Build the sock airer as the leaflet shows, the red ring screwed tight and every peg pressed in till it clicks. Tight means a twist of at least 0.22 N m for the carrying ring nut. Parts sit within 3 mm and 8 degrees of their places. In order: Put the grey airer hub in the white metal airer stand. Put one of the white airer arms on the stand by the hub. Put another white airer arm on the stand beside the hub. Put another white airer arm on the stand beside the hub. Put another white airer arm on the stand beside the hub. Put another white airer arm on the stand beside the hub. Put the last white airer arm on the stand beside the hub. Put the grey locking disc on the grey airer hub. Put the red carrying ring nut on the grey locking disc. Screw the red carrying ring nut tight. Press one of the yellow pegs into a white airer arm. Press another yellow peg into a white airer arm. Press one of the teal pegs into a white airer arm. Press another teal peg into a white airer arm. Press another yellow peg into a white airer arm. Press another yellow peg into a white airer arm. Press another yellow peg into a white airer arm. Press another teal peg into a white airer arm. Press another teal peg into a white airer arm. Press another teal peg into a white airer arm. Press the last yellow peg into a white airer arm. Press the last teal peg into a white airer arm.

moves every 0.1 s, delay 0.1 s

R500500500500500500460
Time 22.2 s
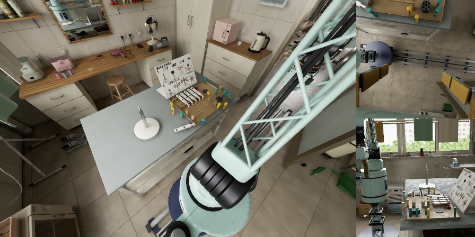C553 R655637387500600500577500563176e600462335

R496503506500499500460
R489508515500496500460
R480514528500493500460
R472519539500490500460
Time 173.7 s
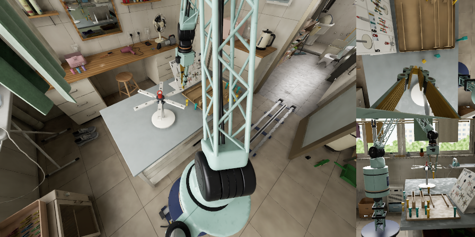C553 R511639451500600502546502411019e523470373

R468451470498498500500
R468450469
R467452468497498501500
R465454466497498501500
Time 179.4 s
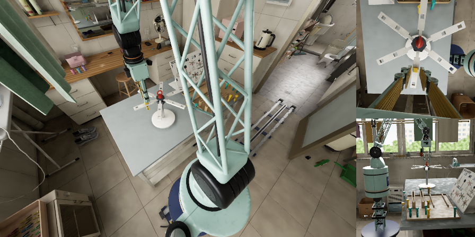C553 R450629392499600502553502415031e496451330

R540476529499514499500
R547490536499516499500
R551498537499516499500
R551502538500516499500
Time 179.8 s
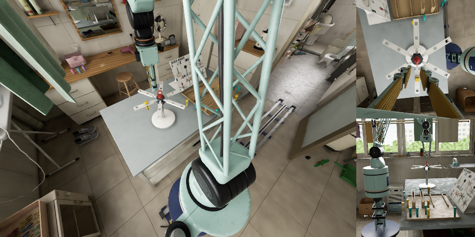C553 R467615404499600501538501407034e508449328

R552504537501515498500
R552503536501515498500
R552504537501515498500
R552505538501516497500
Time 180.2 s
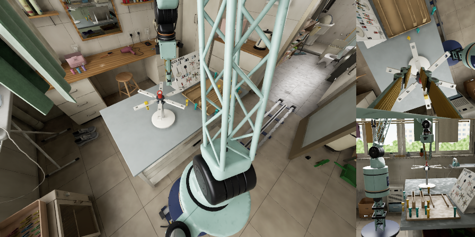C553 R489615421498600499515500401034e517451338

R551509536501516497500
R546517534501516497500
R540525529501516498500
R530532522502510498500
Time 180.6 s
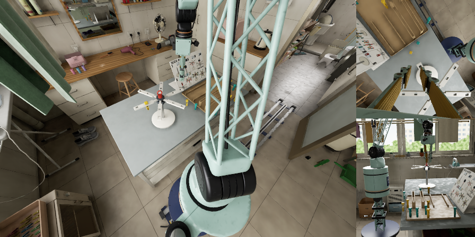C553 R508618435498600499494499400034e525456351

R521535515
R513539509
R509541505
R504542503
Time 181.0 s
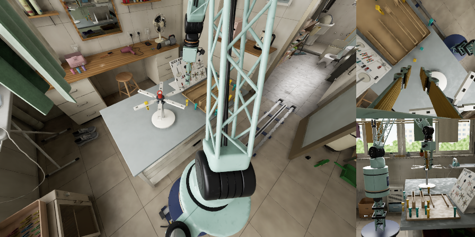C553 R520634444499600499483499402034e529464364

R501542501
R500543500
R500542500
R500541500
